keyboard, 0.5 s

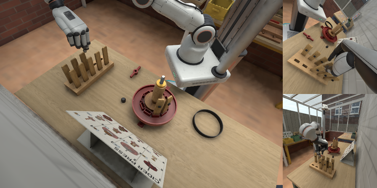R -272 558 635, -5 99 -11, 83 -2 -55, 10, tips 21 44 176, 22 89 178, 9 62 106, -14 57 94, -30 55 85. Base. Camera 783, 7 84 54, 100 -8 0

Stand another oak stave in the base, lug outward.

> a7 f21 w6 e2
